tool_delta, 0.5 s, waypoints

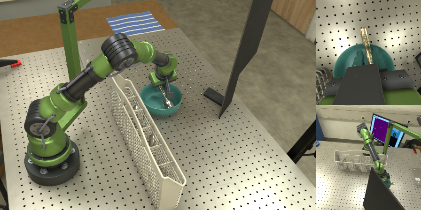R 53 867 1040, -5 88 46, 91 -15 38, 28. Camera 924, 3 68 73, 100 -5 0

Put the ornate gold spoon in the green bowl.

R511506440500500500516
